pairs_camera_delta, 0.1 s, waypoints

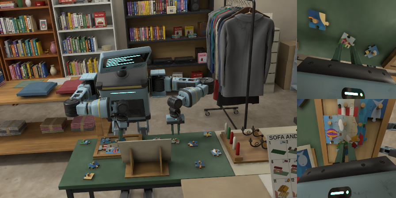R -177 240 1773, -11 94 34, -28 -35 89, 11. L 174 215 1810, 6 93 37, -100 6 1, 26. Base. Camera 962, -6 -92 -38

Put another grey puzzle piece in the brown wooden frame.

R: position x=+19 y=-11 z=+22 rotation rx=-1.3 ry=-20.8 rz=-9.0 grip=-11 | L: position x=+0 y=+0 z=+0 rotation rx=+0.0 ry=+0.6 rz=+0.2 | base forward=+0 left=+0 turn_left=+0.0
